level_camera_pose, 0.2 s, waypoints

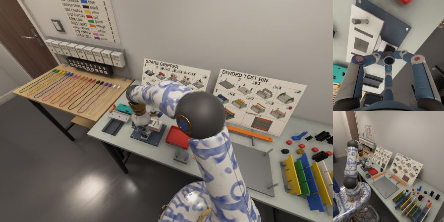R -118 598 401, 1 100 0, -42 1 -91, 25, tips 0 -19 146, 18 10 146, -19 11 146. Base. Camera 1477, 0 75 67, 100 0 0
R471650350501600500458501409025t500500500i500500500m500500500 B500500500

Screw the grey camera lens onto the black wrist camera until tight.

R470650350502600501429502430010t500503499i495497498m505497498
